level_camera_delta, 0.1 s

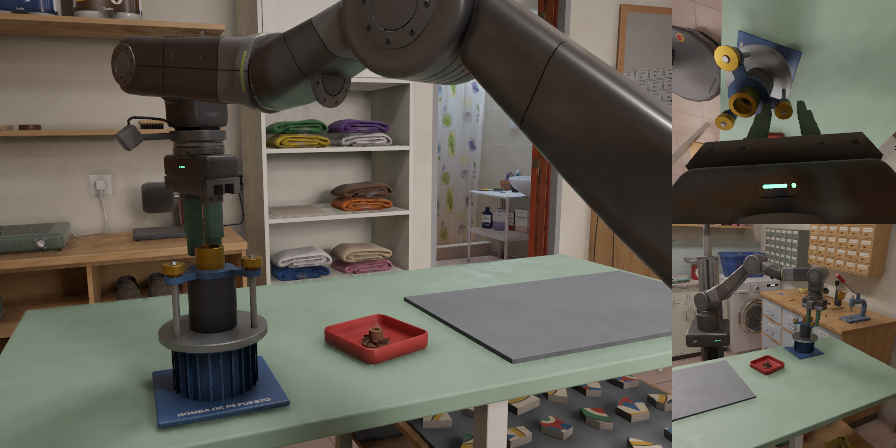R -173 143 719, 0 100 0, -67 0 74, 36. Camera 318, 0 16 99, 100 1 0

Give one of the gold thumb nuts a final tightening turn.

R501489499500501500500
